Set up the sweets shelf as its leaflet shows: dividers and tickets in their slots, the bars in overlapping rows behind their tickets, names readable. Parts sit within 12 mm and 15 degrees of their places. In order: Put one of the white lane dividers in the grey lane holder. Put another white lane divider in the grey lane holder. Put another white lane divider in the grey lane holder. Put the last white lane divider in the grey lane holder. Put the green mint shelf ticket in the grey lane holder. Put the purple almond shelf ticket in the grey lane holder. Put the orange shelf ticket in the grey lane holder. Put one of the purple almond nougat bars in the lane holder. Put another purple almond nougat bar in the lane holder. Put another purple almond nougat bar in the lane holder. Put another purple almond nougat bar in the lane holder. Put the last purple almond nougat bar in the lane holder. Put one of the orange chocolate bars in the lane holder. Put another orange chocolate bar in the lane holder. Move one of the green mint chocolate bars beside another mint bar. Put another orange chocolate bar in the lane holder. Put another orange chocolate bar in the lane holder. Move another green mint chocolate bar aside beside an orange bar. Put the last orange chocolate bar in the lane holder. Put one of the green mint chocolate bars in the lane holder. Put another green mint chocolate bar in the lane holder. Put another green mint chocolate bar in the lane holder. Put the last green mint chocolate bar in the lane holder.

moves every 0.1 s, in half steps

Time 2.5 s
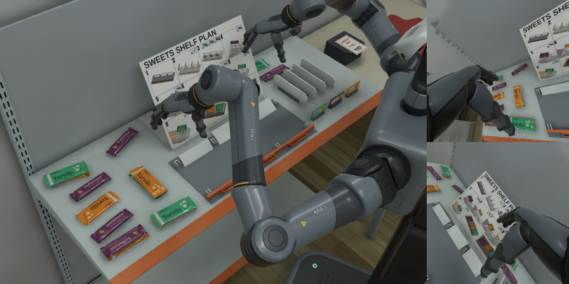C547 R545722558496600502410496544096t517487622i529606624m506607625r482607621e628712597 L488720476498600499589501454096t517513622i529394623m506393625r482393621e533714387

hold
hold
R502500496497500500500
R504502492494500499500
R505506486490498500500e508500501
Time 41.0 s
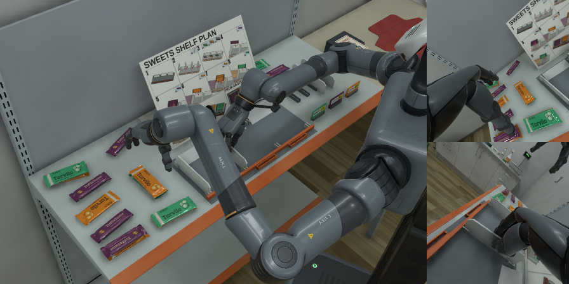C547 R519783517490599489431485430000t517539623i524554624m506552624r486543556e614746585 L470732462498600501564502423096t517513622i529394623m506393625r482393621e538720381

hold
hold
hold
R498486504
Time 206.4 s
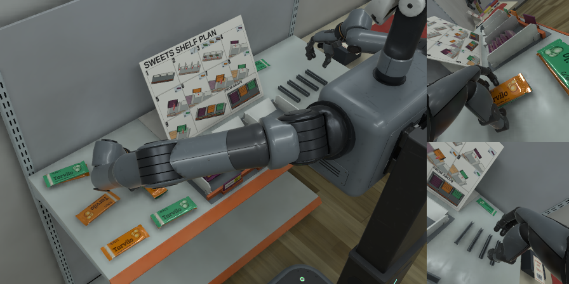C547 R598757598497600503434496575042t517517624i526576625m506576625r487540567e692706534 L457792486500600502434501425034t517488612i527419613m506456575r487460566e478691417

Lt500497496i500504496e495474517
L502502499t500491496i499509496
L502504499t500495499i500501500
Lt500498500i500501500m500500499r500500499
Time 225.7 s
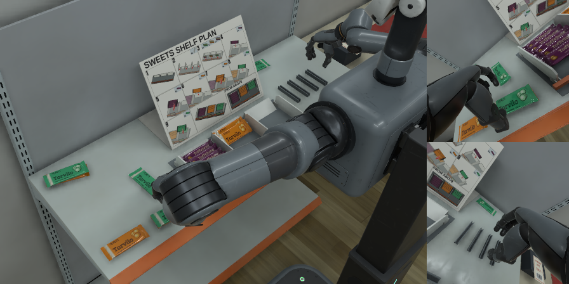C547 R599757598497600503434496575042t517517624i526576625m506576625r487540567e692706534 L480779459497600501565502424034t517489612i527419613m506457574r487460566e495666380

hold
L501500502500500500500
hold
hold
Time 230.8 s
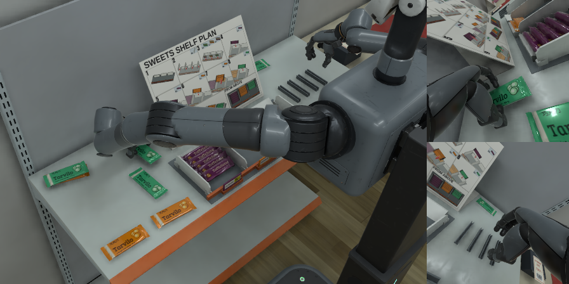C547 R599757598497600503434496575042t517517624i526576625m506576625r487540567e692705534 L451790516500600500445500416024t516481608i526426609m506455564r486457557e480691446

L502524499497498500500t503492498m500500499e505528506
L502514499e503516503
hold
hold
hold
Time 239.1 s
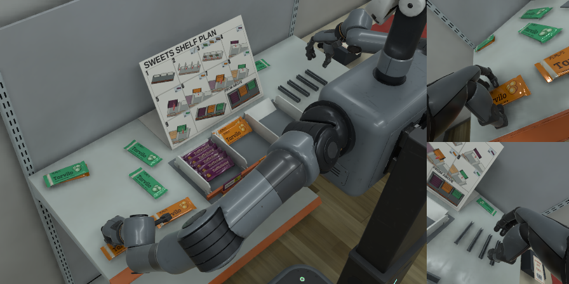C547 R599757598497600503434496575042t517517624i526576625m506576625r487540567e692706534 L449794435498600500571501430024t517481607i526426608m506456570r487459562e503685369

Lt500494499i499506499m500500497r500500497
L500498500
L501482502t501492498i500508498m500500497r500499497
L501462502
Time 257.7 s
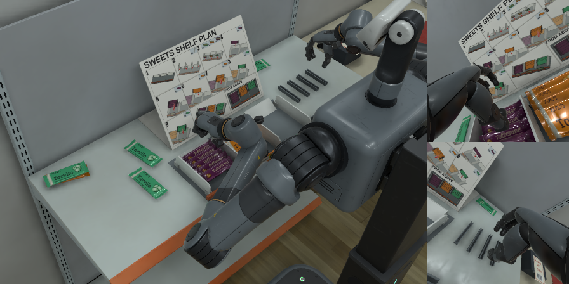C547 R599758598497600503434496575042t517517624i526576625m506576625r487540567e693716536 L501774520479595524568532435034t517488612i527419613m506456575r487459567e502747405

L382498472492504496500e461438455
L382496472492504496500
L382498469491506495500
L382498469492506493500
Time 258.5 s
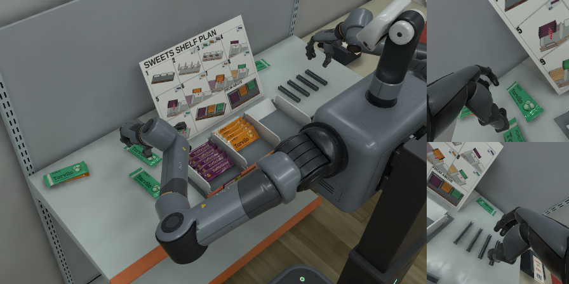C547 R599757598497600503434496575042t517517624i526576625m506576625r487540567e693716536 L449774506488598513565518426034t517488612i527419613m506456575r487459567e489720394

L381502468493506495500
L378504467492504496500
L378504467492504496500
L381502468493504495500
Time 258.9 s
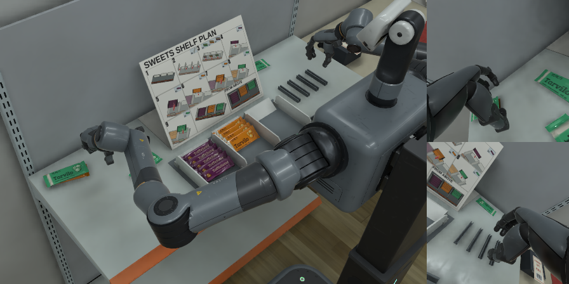C547 R599757598497600503434496575042t517517624i526576625m506576625r487540567e693716536 L422775498492599508562511422034t517488612i527419613m506456575r487459567e484714400

L390504469493504495500
L400508473492504496500
L423514478492504496500
L452522485493504495500
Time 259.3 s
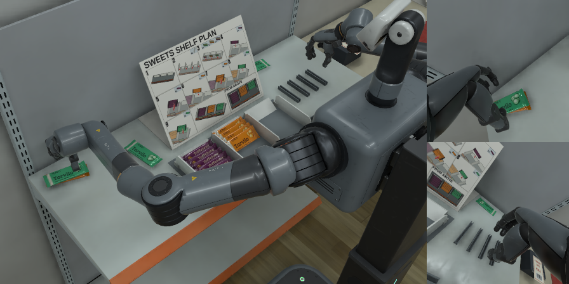C547 R599757598497600503434496575042t517517624i526576625m506576625r487540567e693716536 L401776492496600503560505420034t517488612i527419613m506456575r487459567e480714413

L477524493495504497500
L492514496
hold
hold
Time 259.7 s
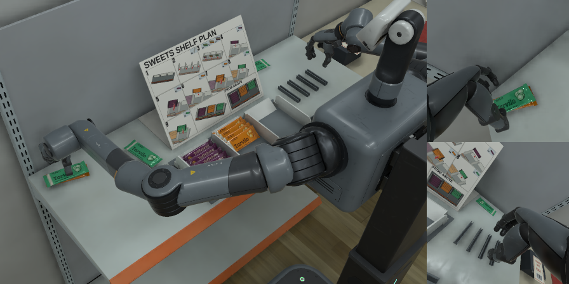C547 R599757598497600503434496575042t517517624i526576625m506576625r487540567e693716536 L398779491498600501558502419034t517488612i527419613m506456575r487459567e480715419

hold
L498518501
L498538501
L497548500
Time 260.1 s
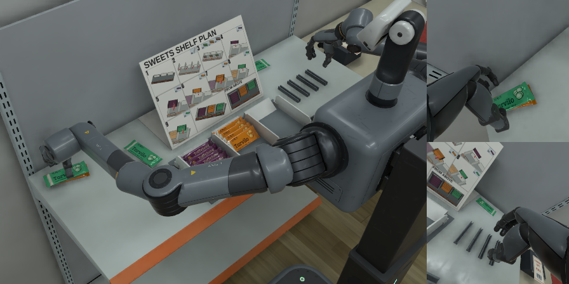C547 R599757598497600503434496575042t517517624i526576625m506576625r487540567e693716536 L398783491498600501558502419034t517488612i527419613m506456575r487459567e480717421

L497544497
L497534497
L499524496
L500512497
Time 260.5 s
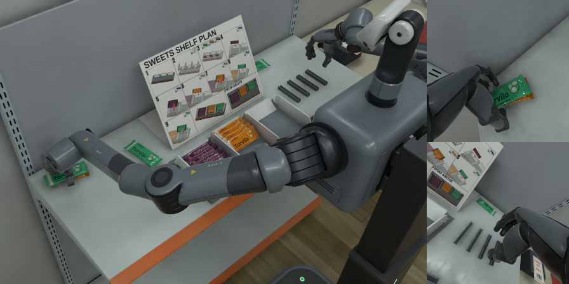C547 R599757598497600503434496575042t517517624i526576625m506576625r487540567e693716536 L397791491498600501558502419034t517488612i527419613m506456575r487459567e481720424

L500504500
hold
hold
Lt500497496i500503496
L500500500t500492496i499509496
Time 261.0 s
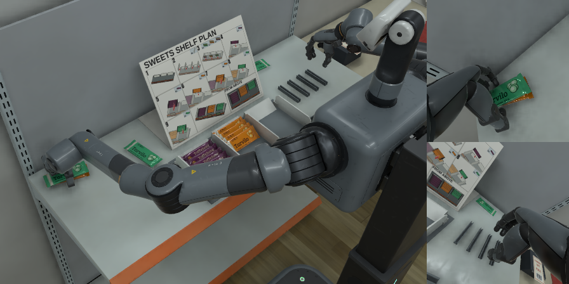C547 R599757598497600503434496575042t517517624i526576625m506576625r487540567e693716536 L397792491498600501559502419034t517488611i527419613m506456575r487459567e481721425

Lt500493499i500501500
Lt500498500i500502500m500500499r500500499
L500500500t501496499i500505498m500500497r500500497
Lt500497498
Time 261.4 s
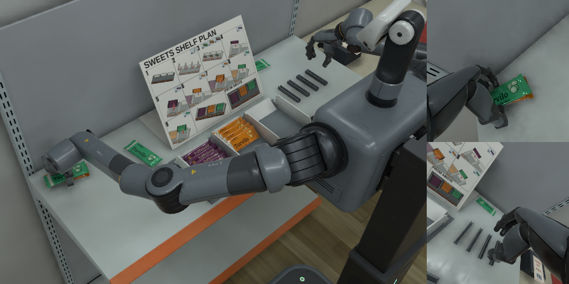C547 R599757598497600503434496575042t517517624i526576625m506576625r487540567e693716536 L397792491498600501559502419025t517481609i527425610m506456574r487459566e481721425

Lm500500497r500500497
Lt500496499m500500497r500500497
Lt501495499i500504499m500500497
Lt501494499i500505499m500500497r500499498
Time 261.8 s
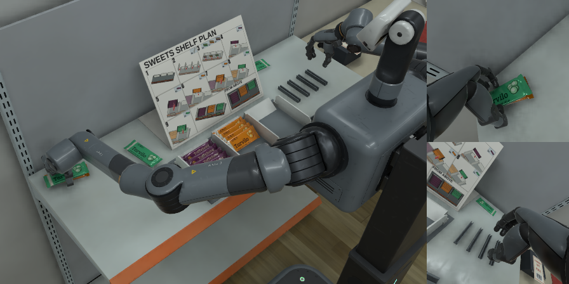C547 R599757598497600503434496575042t517517624i526576625m506576625r487540567e693716536 L397792491498600501559502419024t517481608i526426609m506456570r487459562e481721425

Li500506499m500500497r500499498
hold
Lt501492498i499508498m500500498r500499498
hold
L500498500i499508497m500499498r500499498
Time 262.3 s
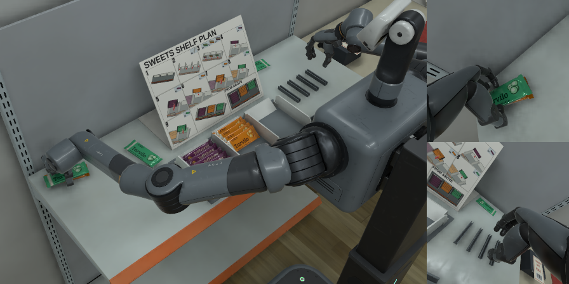C547 R599757598497600503434496575042t517517624i526576625m506576625r487540567e693716536 L397792491498600501559502419023t517481608i526426609m506456566r487458559e481721425

L500482500
L503462500
L511454504498496501500
L526458507499490498500
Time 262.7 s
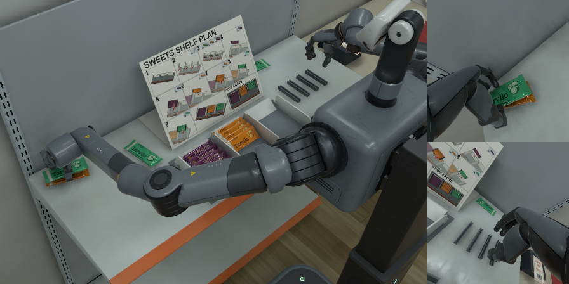C547 R599757598497600503434496575042t517517624i526576625m506576625r487540567e693716536 L398785491497600500560502420024t517481608i526426609m506455565r486457558e480718420

L557476516499478498500
L581492524500464500500e515510439
L583502526500448500500
L566500524501436502500
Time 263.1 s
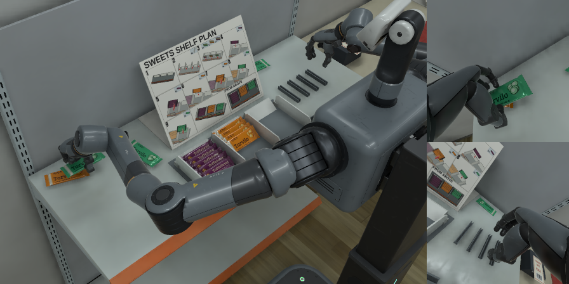C547 R599757598497600503434496575042t517517624i526576625m506576625r487540567e693716536 L413782496498600499578501438024t517481608i526426609m506455565r486457558e483719409

L553500521501430502500
L546500519500428500500
L538504515500434500500
L531510513500442500500
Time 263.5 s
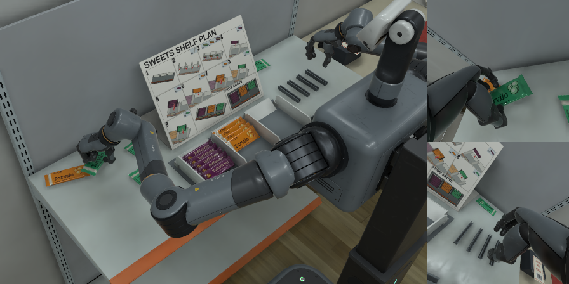C547 R599757598497600503434496575042t517517624i526576625m506576625r487540567e693716536 L422782501498600499599502484024t517481608i526426609m506455565r486457558e485727413

L522518508500454500500
L513522503500468500500
L506516501497482500500
L501506502
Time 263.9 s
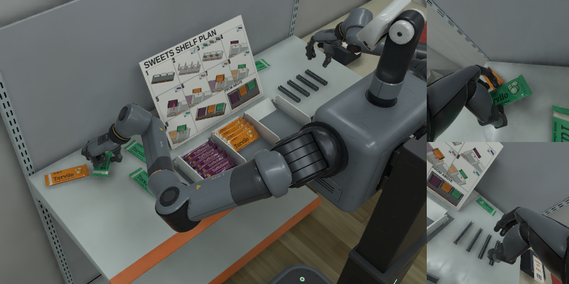C547 R599757598497600503434496575042t517517624i526576625m506576625r487540567e693716536 L425786502498600498599502510024t517481608i526426609m506455565r486457558e487732420

hold
hold
L504518502502498499500e500502503
L505536503503498497500e502508506
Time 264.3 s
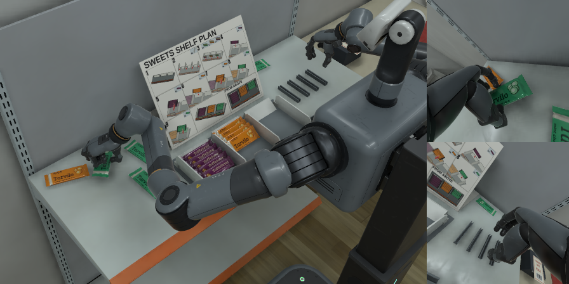C547 R599757598497600503434496575042t517517624i526576625m506576625r487540567e693716536 L425788502498600498599502511024t517481608i526426609m506455565r486457558e487732421

L503538503503498497500
L500530500
L502516499
L502504499
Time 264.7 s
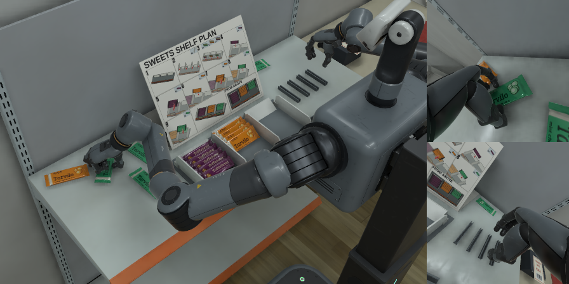C547 R599757598497600503434496575042t517517624i526576625m506576625r487540567e693716536 L426794503499600499599501512024t517481608i526426609m506455565r486457558e488734422

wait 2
Lt502493498i500506498m500500499r500500499
Lt501498500i500502500
Lt500501500i500499500m500500501r500500501
Lt500502500i500498500m500500501r500500501
Lt500503500i500497500
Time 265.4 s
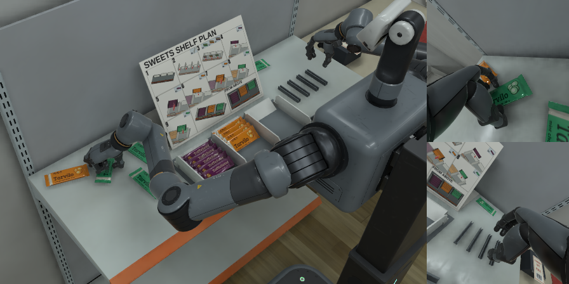C547 R599757598497600503434496575042t517517624i526576625m506576625r487540567e693716536 L426794503499600500599501512025t517481608i526426609m506455565r486457558e488734422

Lt500503500i500497500
Lt500506504i500495504m500501504r500501503
Lm500501506r500502506
Lm500501507r500502506
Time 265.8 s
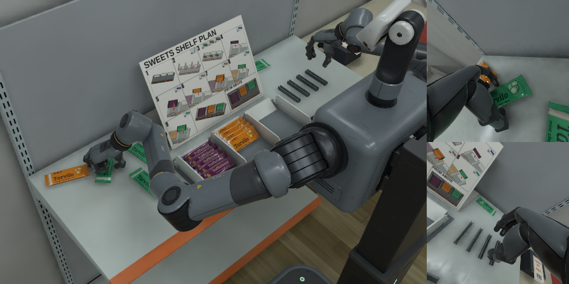C547 R599757598497600503434496575042t517517624i526576625m506576625r487540567e693716536 L426794503499600499599501512034t517488612i527420613m506456570r487459562e488734422

Lm500500505r500501505
Lm500500504
Lr500500502
Lt501500500i500499500
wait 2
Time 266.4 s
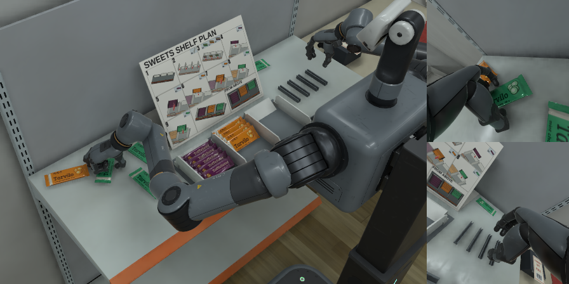C547 R599757598497600503434496575042t517517624i526576625m506576625r487540567e693716536 L426794503499600500599501512035t517488612i527419613m506456575r487460566e488734422

L500474500
L497446500
L497426500500502500500
L498422494500506500500
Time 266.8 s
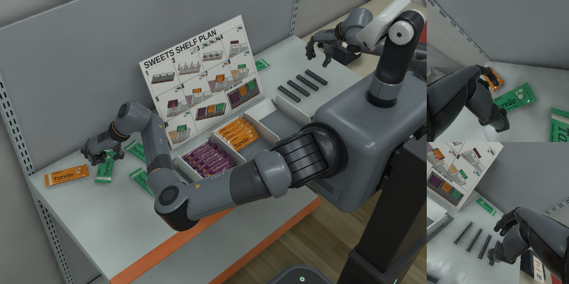C547 R599757598497600503434496575042t517517624i526576625m506576625r487540567e693716536 L426782503499600500599501511035t517488612i527419613m506456575r487460566e486731420

L490440478500526500500e488462453
L482464458500546500500
L470482447500560500500
L457494450500568500500
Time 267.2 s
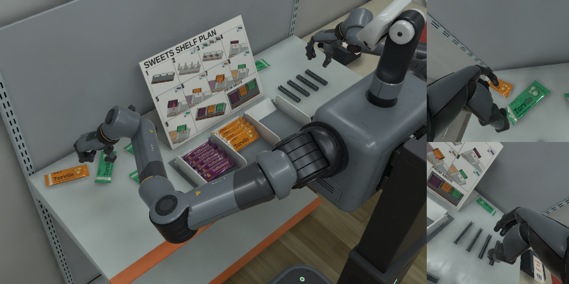C547 R599757598497600503434496575042t517517624i526576625m506576625r487540567e693716536 L421775493499600499597501475035t517488612i527419613m506456575r487460566e485723407

L435500468500572500500
L415502487500572500500
L406506504500566500500
L409512512501558502500e476488579
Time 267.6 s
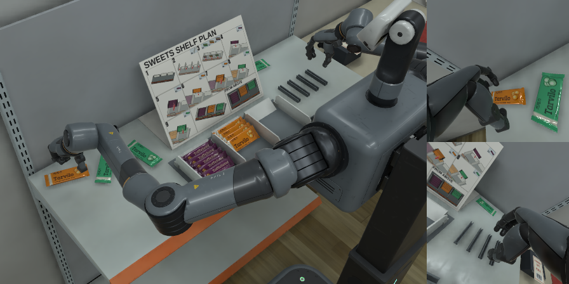C547 R599757598497600503434496575042t517517624i526576625m506576625r487540567e693716536 L404776490499600499572500431035t517488612i527419613m506456575r487460566e482717408

L439524511503542503500e483496571
L468532505503526503500
L490526500500514503500
hold
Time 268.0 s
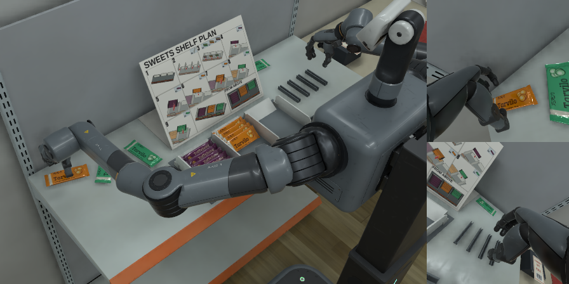C547 R599757598497600503434496575042t517517624i526576625m506576625r487540567e693716536 L398781491498600501559502419035t517488612i527419613m506456575r487460566e480717419

L500500500500500500500
L500502500
hold
hold
hold
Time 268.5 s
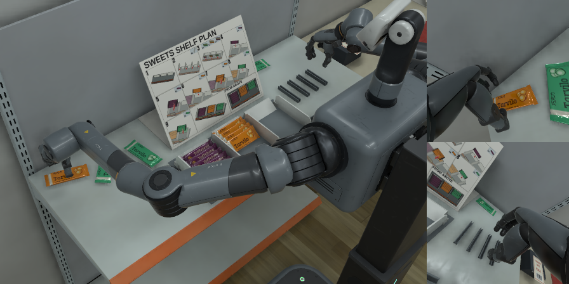C547 R599757598497600503434496575042t517517624i526576625m506576625r487540567e693716536 L397781491498600501559502419035t517488612i527419613m506456575r487460566e480717420

L498520501500510500500
L497542503500520500500
L498552504500520500500
L497548503500514500500
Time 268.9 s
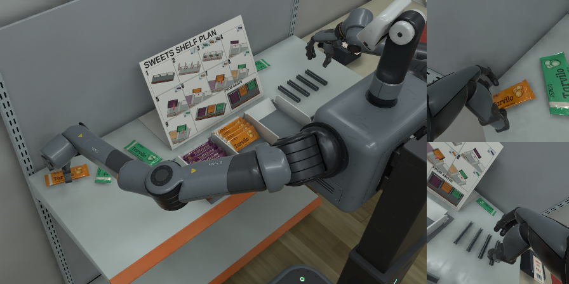C547 R599757598497600503434496575042t517517624i526576625m506576625r487540567e693716536 L397787491498600501551502414035t517488612i527419613m506456575r487460566e481720427

L500538500
L500524500
L502512499
hold
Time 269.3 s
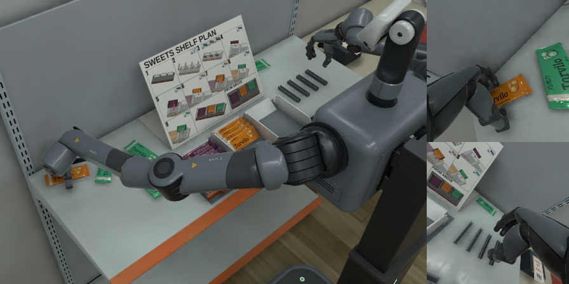C547 R599757598497600503434496575042t517517624i526576625m506576625r487540567e693716536 L397794491498600501547502412035t517488612i527419613m506456575r487460566e482721433

hold
Li500501500
Lt500497496i500503496
Lt500492496i499509496
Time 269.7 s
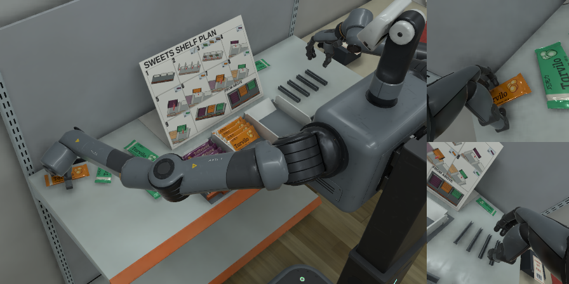C547 R599757598497600503434496575042t517517624i526576625m506576625r487540567e693716536 L397794491498600501547502412031t517487610i527421611m506456575r487460566e482721433

Lt500493499i500501500
Lt500497500i500503499m500500499r500500499
Lt500494498i499507497m500500497r500500497
L500500500t500493497i499510496
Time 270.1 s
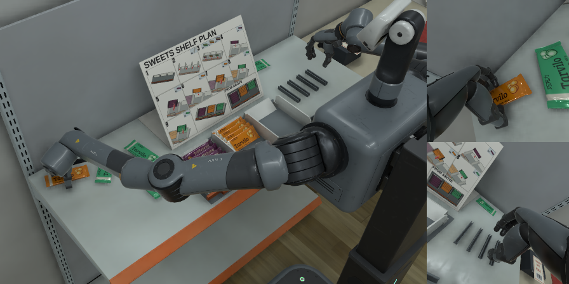C547 R599757598497600503434496575042t517517624i526576625m506576625r487540567e693716536 L397794491498600501547502412025t517482609i527425609m506456573r487459565e482722433

Lt501495498i500506498m500500497r500500497
Lt501496499i500504499m500500497r500500497
Lt501495499i500505499m500500497
Lt501494499i499506499m500500497r500500497
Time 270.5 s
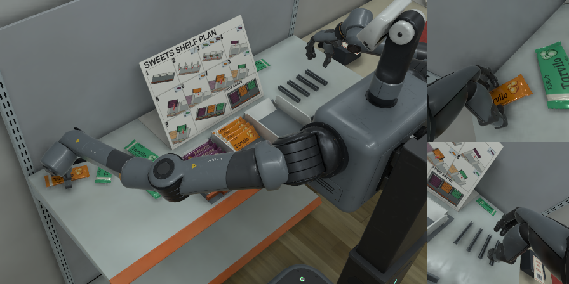C547 R599757598497600503434496575042t517517624i526576625m506576625r487540567e693716536 L397794491498600501547502412024t517482608i526426609m506456569r487459561e482722433

L500498500
L497480500t501492498i499507498m500500497r500499498
L497458500
L499430498t501491498i499508497m500500497r500499498
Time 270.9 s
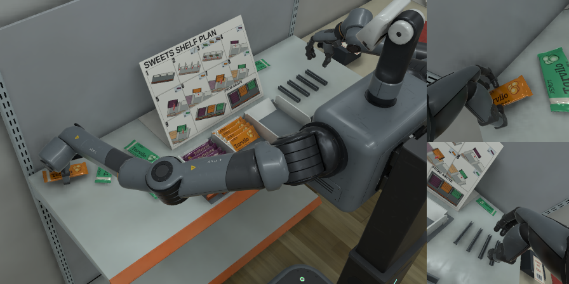C547 R599757598497600503434496575042t517517624i526576625m506576625r487540567e693716536 L397788491498600501547502412024t516481608i526426609m506456566r487459559e481720430

L507416499
L532426502501498502500
L561450505504496502500t502491498m500499499r500499499e506474403
L588470506505494503500e512470397
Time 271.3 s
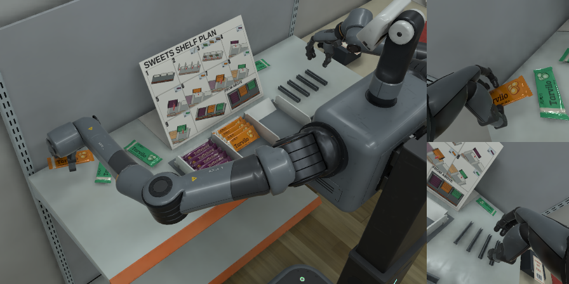C547 R599757598497600503434496575042t517517624i526576625m506576625r487540567e693716536 L405774492496600502549504413024t516481608i526426609m506455564r486458557e480715413

L613488512508494507500
L632502517509492505500
L641502522511492504500
R500500500 L640500523511492504500
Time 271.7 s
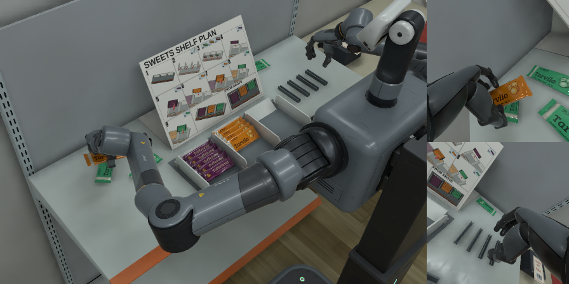C547 R599757598497600503434496575042t517517624i526576625m506576625r487540567e693716536 L434773496490599508554512417024t517481608i526426609m506455564r486457557e486711394

L636500521509492505500
L633500518509492505500
L634500522511492507500
L634498528511492507500
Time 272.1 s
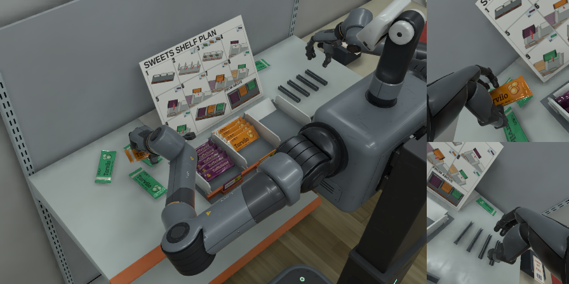C547 R599757598497600503434496575042t517517624i526576625m506576625r487540567e693716536 L463773501484598515558521421024t517481608i526426609m506455564r486457557e493719386

L630498531509492505500
L627500533509492505500
L624502538509492505500
L624502541509492505500e538584547
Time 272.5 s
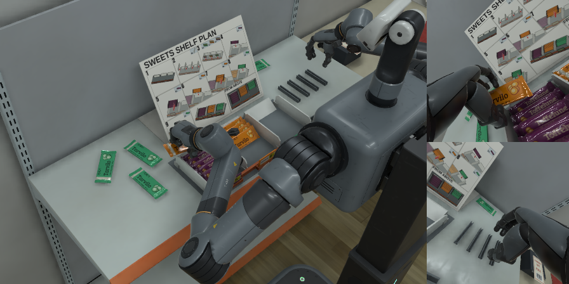C547 R599757598497600503434496575042t517517624i526576625m506576625r487540567e693716536 L490773509479596521562529427024t517481608i526426609m506455564r486457557e501737390

L622500543511492504500e539578558
L620500547511492504500e544576567
L620500552511492507500e550572581
L617500555509494505500e554564585
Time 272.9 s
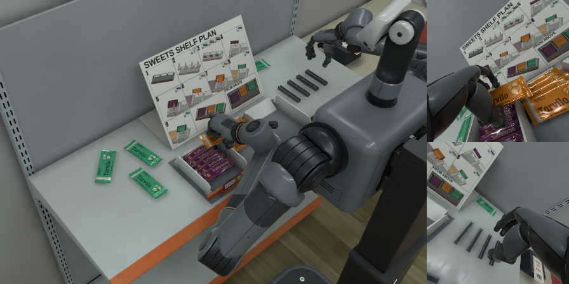C547 R599757598497600503434496575042t517517624i526576625m506576625r487540567e693716536 L516773519473593527565538434024t517481608i526426609m506455564r486457557e511754405

L608502554508494504500e554552582
L588506545508494504500e547536567
L560512529511494504500e534522539
L533514512510496502500e521512516
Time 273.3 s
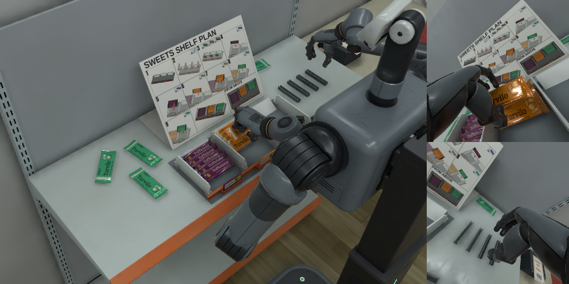C547 R599757598497600503434496575042t517517624i526576625m506576625r487540567e693716536 L533775528469589532567545440024t517481608i526426609m506455564r486457557e521762419

L513508503e508504504
hold
hold
hold
